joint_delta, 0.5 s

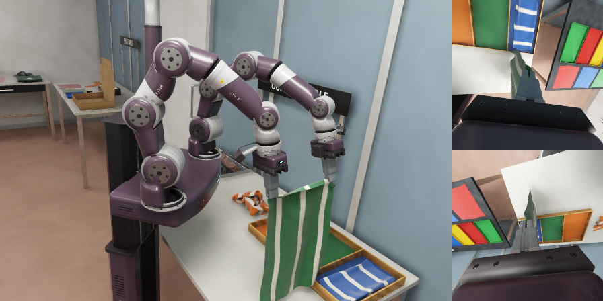R joints -12 -18 35 109 -1 44 -33, 360 -125 435, 16 3 -99, -71 70 -10, 2. L joints -17 11 32 74 0 46 -117, 522 46 436, 27 -9 -96, 68 -69 25, 2. Torso joints 873. Base. Camera 434 -992 885, -22 91 -36, 96 26 6

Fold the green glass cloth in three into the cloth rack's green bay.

R396547481438505501598498 L583475498514494487419498 B500500500
